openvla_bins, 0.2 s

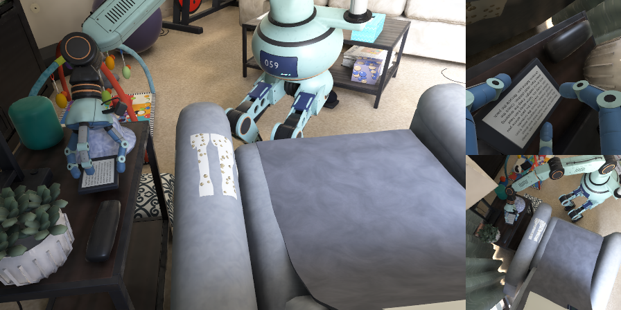R -295 30 722, 12 99 -4, -81 8 -58, 73, tips 0 -53 146, 27 16 144, -40 28 147. Camera 1025, -3 -79 -61

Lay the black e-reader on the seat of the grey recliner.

136 108 115 128 127 127 102 128 127 129 128 128 128 127 126 128
